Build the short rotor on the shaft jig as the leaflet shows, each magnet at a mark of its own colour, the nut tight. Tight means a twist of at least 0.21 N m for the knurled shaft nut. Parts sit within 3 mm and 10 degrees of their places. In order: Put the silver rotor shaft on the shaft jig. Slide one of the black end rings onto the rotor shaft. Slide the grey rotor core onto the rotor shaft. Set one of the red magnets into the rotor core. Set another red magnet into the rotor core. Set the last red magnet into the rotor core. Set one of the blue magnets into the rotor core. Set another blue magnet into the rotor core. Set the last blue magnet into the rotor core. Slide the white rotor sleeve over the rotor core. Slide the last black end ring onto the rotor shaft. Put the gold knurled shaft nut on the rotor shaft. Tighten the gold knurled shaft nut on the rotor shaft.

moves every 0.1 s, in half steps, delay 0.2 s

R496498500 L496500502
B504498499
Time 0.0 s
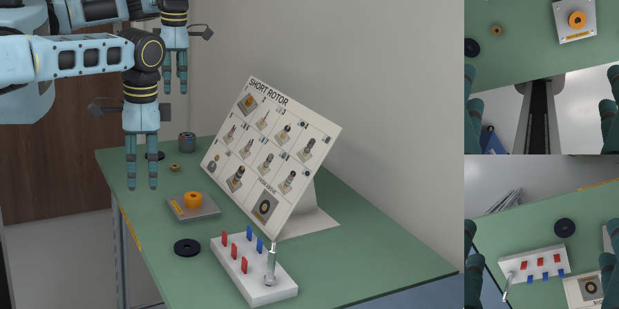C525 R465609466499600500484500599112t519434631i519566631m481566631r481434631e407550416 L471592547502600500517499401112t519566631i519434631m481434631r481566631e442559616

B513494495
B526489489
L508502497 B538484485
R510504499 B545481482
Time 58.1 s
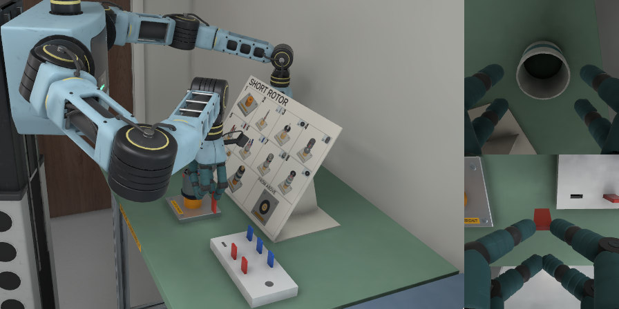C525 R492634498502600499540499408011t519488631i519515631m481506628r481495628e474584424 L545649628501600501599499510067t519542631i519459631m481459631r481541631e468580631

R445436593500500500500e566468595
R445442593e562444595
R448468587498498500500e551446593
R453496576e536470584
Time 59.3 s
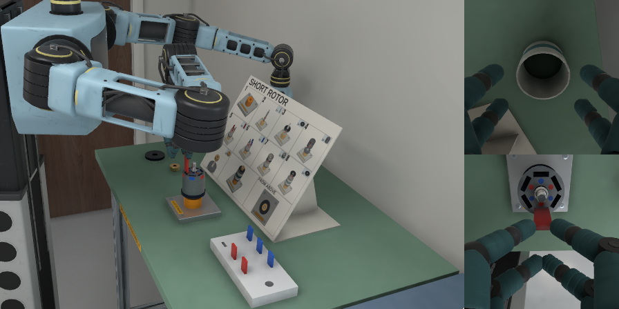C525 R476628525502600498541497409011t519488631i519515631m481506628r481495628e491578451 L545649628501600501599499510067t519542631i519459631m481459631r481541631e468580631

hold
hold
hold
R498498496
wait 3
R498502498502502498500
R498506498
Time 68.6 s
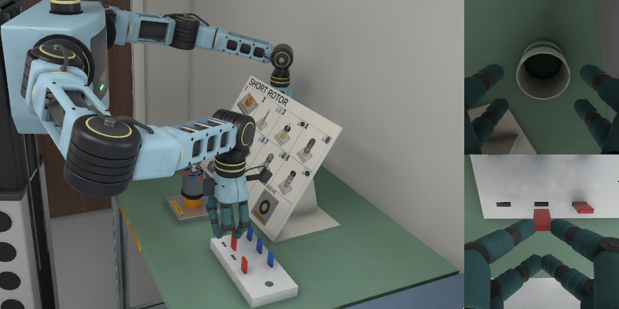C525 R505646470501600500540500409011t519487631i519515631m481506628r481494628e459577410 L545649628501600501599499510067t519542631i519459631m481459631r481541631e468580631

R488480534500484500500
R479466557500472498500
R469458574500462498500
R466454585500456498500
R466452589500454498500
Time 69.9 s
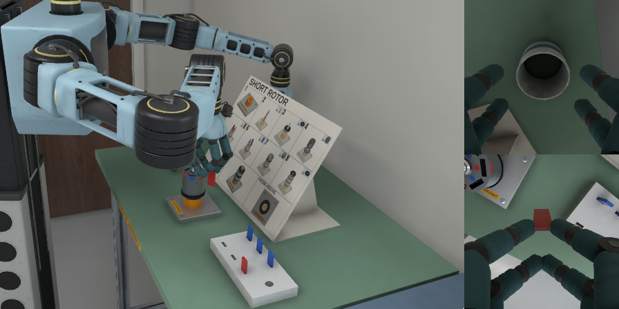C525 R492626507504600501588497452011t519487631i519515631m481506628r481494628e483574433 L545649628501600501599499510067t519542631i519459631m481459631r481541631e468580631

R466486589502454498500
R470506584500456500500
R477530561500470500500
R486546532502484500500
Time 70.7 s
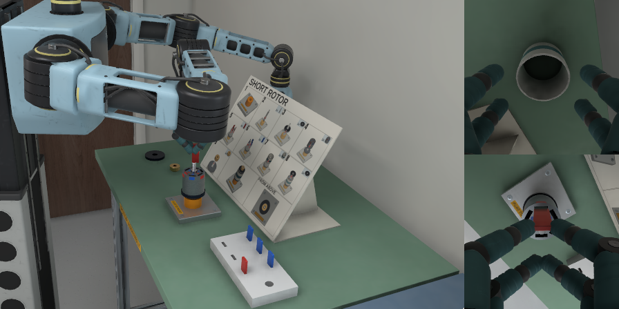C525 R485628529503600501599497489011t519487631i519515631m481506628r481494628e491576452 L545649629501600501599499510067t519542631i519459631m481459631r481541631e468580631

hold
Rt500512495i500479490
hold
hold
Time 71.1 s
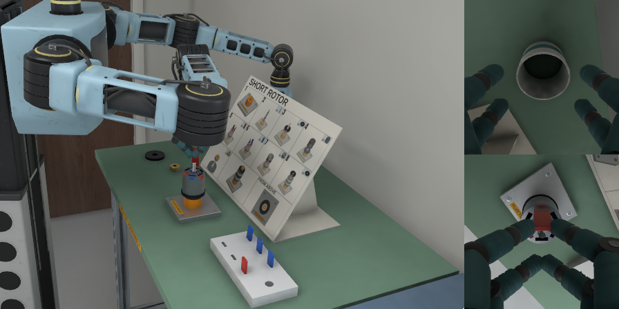C525 R485629529504600502599497488011t519487631i519515631m481506628r481494628e491576452 L545649629501600501599499510067t519542631i519459631m481459631r481541631e468580631

hold
R498500496
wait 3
R498502496
R498504496
R498506496
R498506496
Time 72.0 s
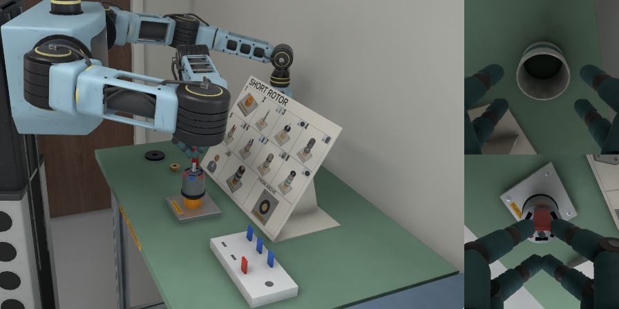C525 R485629528504600502599497488011t519487631i519515631m481506628r481494628e491576452 L545649629501600501599499510067t519542631i519459631m481459631r481541631e468580631

R498508498
R498508498
hold
hold
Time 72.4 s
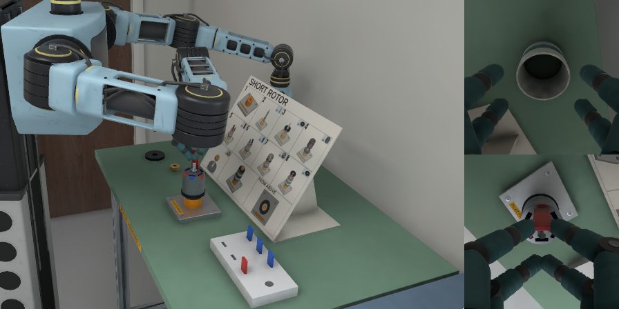C525 R485631528503600502599497488011t519487631i519515631m481506628r481494628e491577452 L545649629501600501599499510067t519542631i519459631m481459631r481541631e468580631

hold
R500508498
R500518496
R498526496
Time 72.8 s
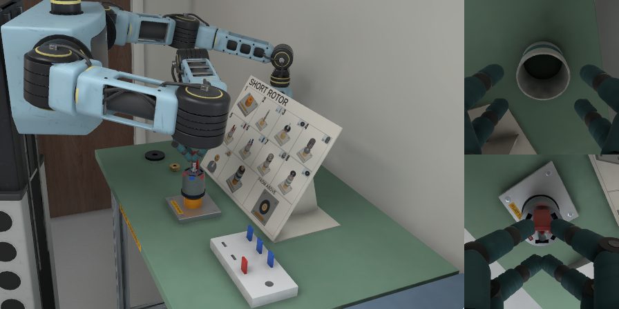C525 R485631528504600502599497488011t519487631i519515631m481506628r481494628e491577452 L545649629501600501599499510067t519542631i519459631m481459631r481541631e468580631

R496528497
R496528498
R498526498500500500500t500509497i500484494m500492497r500508497
R498518498t500503499i500494498m500497499r500503499
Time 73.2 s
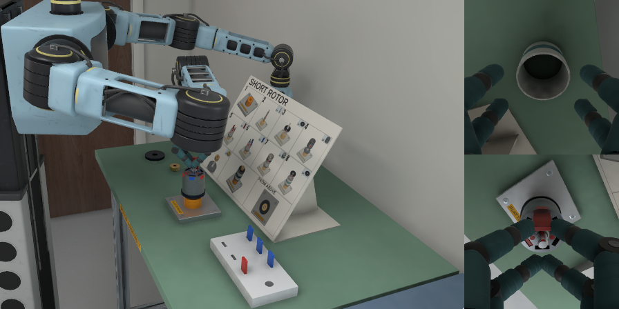C525 R485636528503600502599497488011t519487631i519515631m481506628r481494628e490579452 L545649629501600501599499510067t519542631i519459631m481459631r481541631e468580631

Rt500499500i500501500m500501500r500499500
Rt500497500i500503500m500503500r500497500
Rt500495500i500505500m500505500r500495500
Rt500492500i500508500m500510502r500489502
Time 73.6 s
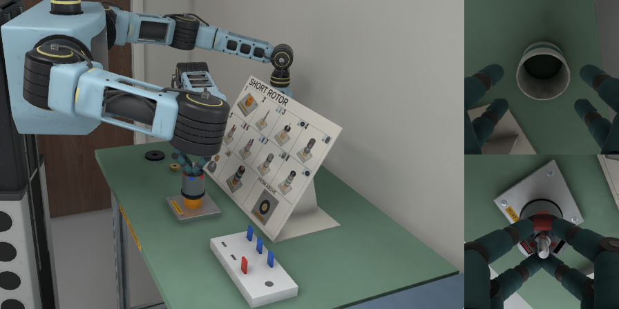C525 R485639528503600502599497488015t519485631i519517631m481508628r481493628e490581452 L545649629501600501599499510067t519542631i519459631m481459631r481541631e468580631

Rt500494500i500505500m500511502r500489502
Ri500502500m500510502r500490502
hold
Rm500504501r500496501
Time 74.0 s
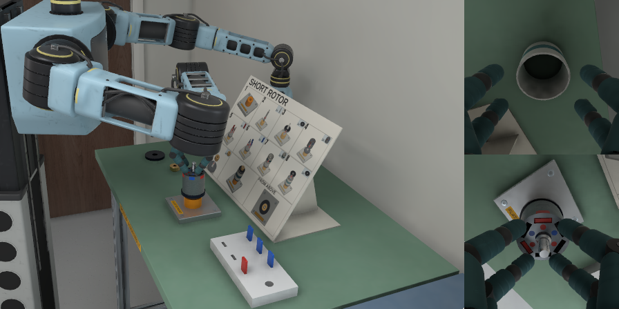C525 R485639528503600502599497488028t519478631i519523631m481518630r481482630e490581452 L545649629501600501599499510067t519542631i519459631m481459631r481541631e468580631

hold
hold
R499474494500502500500
R502450484500506502500t500498500i500502500m500503500r500497500
R511440458500518502500
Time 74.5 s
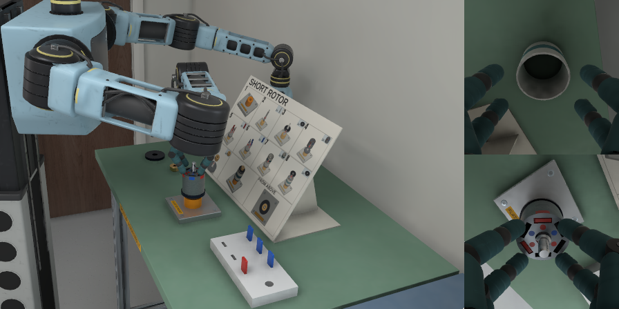C525 R485638528503600502599497488028t519478631i519522631m481521631r481479631e490580451 L545649629501600501599499510067t519542631i519459631m481459631r481541631e468580631

R522452431498528504500
R531476410498538504500
R538500397498544504500
R541518392498546502500
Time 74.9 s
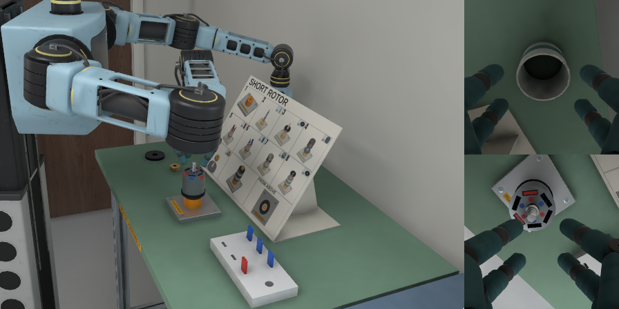C525 R488629518502600502597499474032t519476631i519524631m481524631r481476631e487576442 L545649629501600501599499510067t519542631i519459631m481459631r481541631e468580631

R541528388498548502500
R539534387498548500500
R539538387500548500500
R540540384498548500500
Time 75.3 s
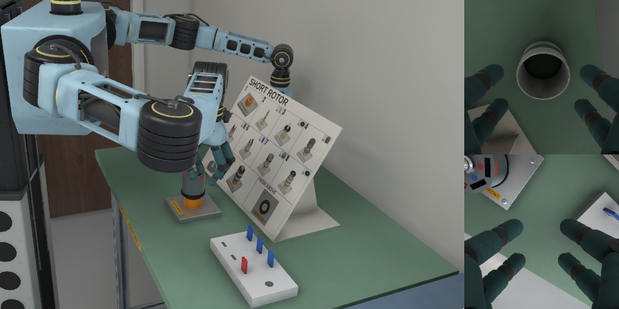C525 R495633500500600501585500448032t519476631i519524631m481524631r481476631e477577425 L545649628501600501599499510067t519542631i519459631m481459631r481541631e468580631

R542538384498548498500
R544538384498548498500e437490449
R543536388500548498500
R541536392500548500500
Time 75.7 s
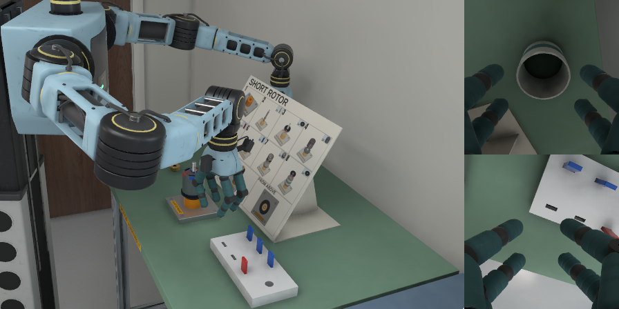C525 R503640480501600501567500426032t519476631i519524631m481524631r481476631e465577414 L545649628501600501599499510067t519542631i519459631m481459631r481541631e468580631

R538536399498544500500
R529536420498534498500
R519532443498522498500
R509522471500512498500
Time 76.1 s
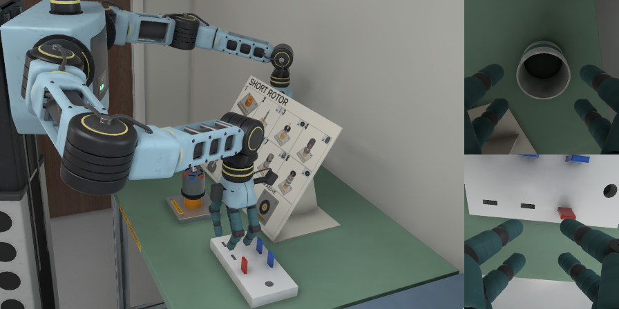C525 R510647462500600501545501411032t519476631i519524631m481524631r481476631e457577409 L545649628501600501599499510067t519542631i519459631m481459631r481541631e468580631

R503510488
hold
hold
hold
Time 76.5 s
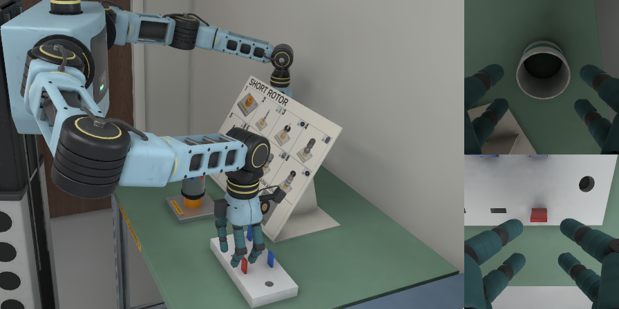C525 R511650458501600501540500408032t519476631i519524631m481524631r481476631e456577408 L545649628501600501599499510067t519542631i519459631m481459631r481541631e468580631

hold
hold
R498498504
hold
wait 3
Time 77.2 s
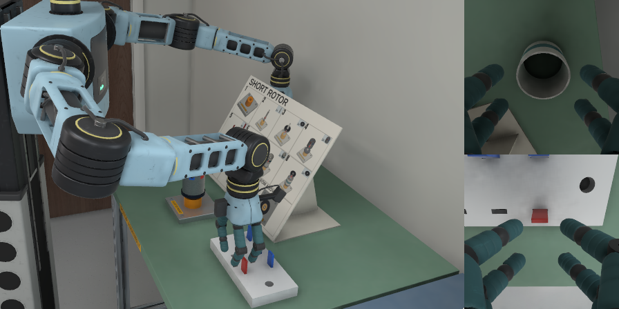C525 R512650459501600501540500409032t519476631i519524631m481524631r481476631e456577408 L545649628501600501599499510067t519542631i519459631m481459631r481541631e468580631

R496512500t500502499i500496499m500497499r500503499
R496522500t500506498i500490497m500491498r500509498
R496530500t500502500i500496499m500497500r500503500
R498526500t500506499i500491498m500491498r500509498
R498516500t500500501i500499500m500499500r500501500
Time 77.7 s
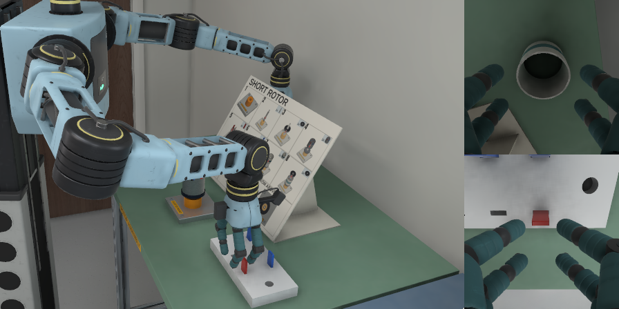C525 R511653459501600501540500409022t519480630i519518630m481519630r481481630e457578409 L545649628501600501599499510067t519542631i519459631m481459631r481541631e468580631

Rt500499501i500503501m500502501r500498501
hold
Rt500504500i500498501m500498501r500502501
R498500500t500505500i500497501m500497501
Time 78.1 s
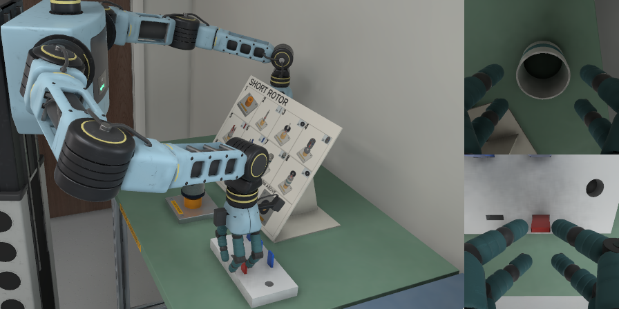C525 R511655459501600501540500409023t519480631i519519630m481519630r481481630e457579409 L545649628501600501599499510067t519542631i519459631m481459631r481541631e468580631

Rt500505500m500496500
Rt500505500i500496500m500496500r500504500
Rt500505500i500495500m500495500r500504500
Rt500499500i500499500r500504500
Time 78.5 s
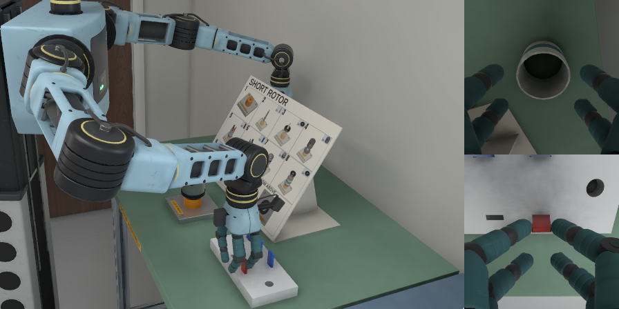C525 R511655459501600501540500409015t519485631i519516631m481516631r481485631e457579409 L545649628501600501599499510067t519542631i519459631m481459631r481541631e468580631

Rt500503499i500495498m500497499r500503499
Rt500508497i500487495m500491496r500509496
Rt500514494i500481491m500485492r500515492
Ri500481491m500485493r500514493
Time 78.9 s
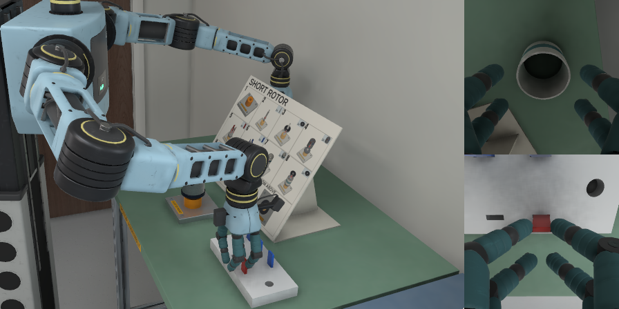C525 R511655459501600501540500409013t519486631i519515631m481510630r481489630e457579409 L545649628501600501599499510067t519542631i519459631m481459631r481541631e468580631

Rt500514494i500480491r500511495
Rt500513495
hold
R496492500
R496482500
R496466500
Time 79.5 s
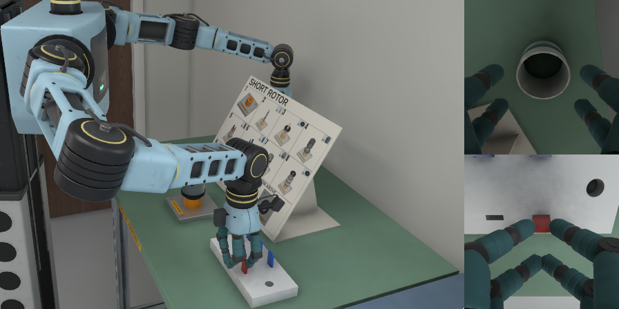C525 R511655459501600501540500409011t519487631i519514631m481506628r481494628e457579409 L545649628501600501599499510067t519542631i519459631m481459631r481541631e468580631

R496456500
R498454502
R498462500
R498476500
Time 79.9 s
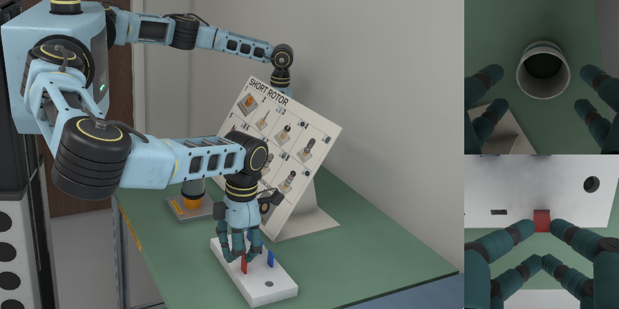C525 R511650459501600501540500409011t519487631i519514631m481506628r481494628e456577408 L545649628501600501599499510067t519542631i519459631m481459631r481541631e468580631

hold
R498496500
hold
hold
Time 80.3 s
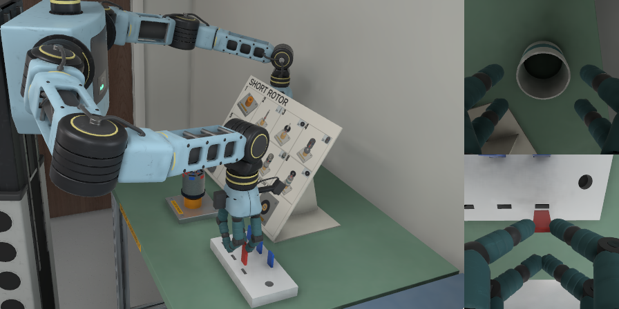C525 R511646459501600501540500409011t519487631i519514631m481506628r481494628e455576408 L545649628501600501599499510067t519542631i519459631m481459631r481541631e468580631

R490492519498508500500
R483482542498518500500
R474470570498530500500
R466460589500538500500
R462454599500544500500
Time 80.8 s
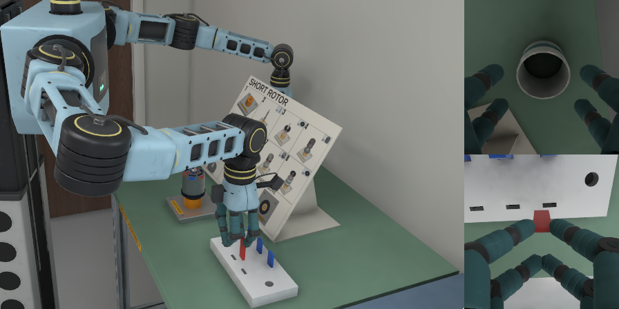C525 R509643465501600500532499405011t519487631i519514631m481506628r481494628e458576409 L545649628501600501599499510067t519542631i519459631m481459631r481541631e468580631

R458452604500546500500e559496541
R458452604500546500500e564494549
R458454604500546500500e567494556
R460454602500546500500e568494564
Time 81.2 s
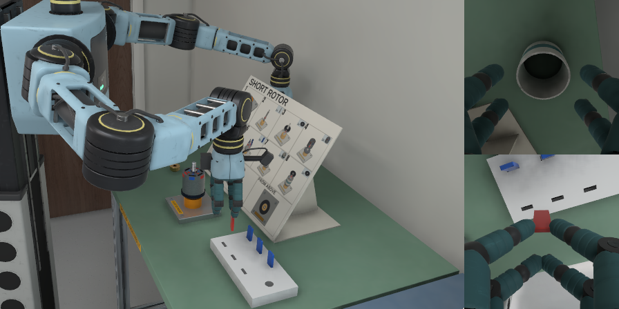C525 R502635483501600499506499400011t519487631i519514631m481506628r481494628e467576415 L545649628501600501599499510067t519542631i519459631m481459631r481541631e468580631

R460454602500546502500
R460454604500546502500
R458454606500546500500
R456456606500546500500
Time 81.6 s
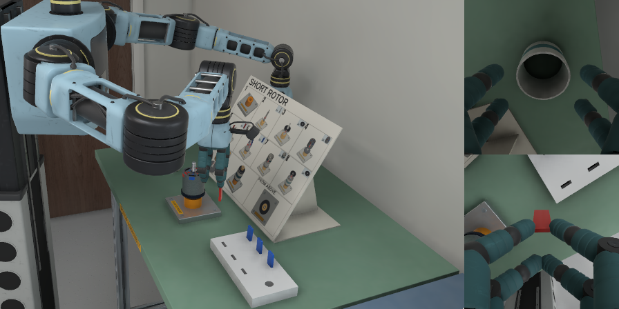C525 R496627501501600498478498402011t519487631i519514631m481506628r481494628e479575427 L545649628501600501599499510067t519542631i519459631m481459631r481541631e468580631

R459462608500548500500
R460478606502546500500
R463498595502544500500
R474524566502530500500
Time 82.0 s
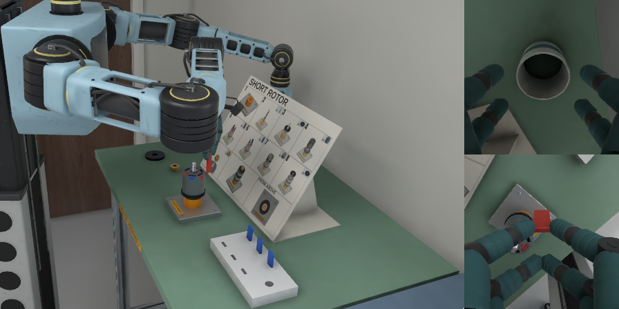C525 R489621520500600497452497412011t519487631i519514631m481506628r481494628e489573445 L545649628501600501599499510067t519542631i519459631m481459631r481541631e468580631

R486544532
R495544509502506500500
R498530498
R500514496
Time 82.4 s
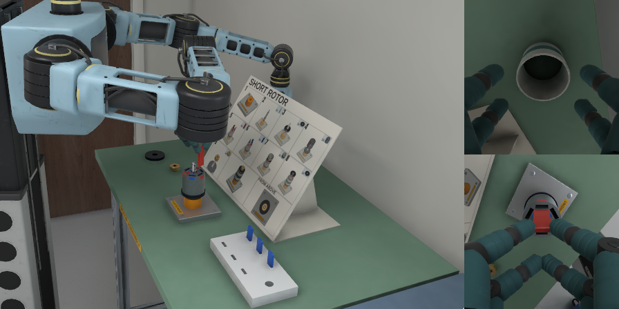C525 R486627529500600497441498420011t519487631i519514631m481506628r481494628e491576453 L545649629501600501599499510067t519542631i519459631m481459631r481541631e468580631

hold
hold
hold
hold
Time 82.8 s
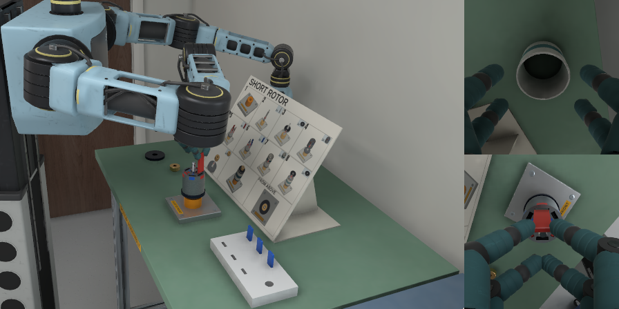C525 R486628529500600498440498420011t519487631i519514631m481506628r481494628e491577453 L545649629501600501599499510067t519542631i519459631m481459631r481541631e468580631

hold
hold
hold
R498500496
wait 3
R498502496
R496504497
R496508497
R496508498
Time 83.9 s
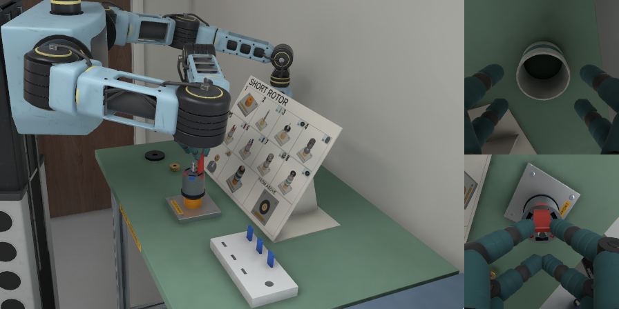C525 R486629528500600498440498420011t519487631i519514631m481506628r481494628e491577452 L545649629501600501599499510067t519542631i519459631m481459631r481541631e468580631

R498510498
R498508498
R498506498
hold
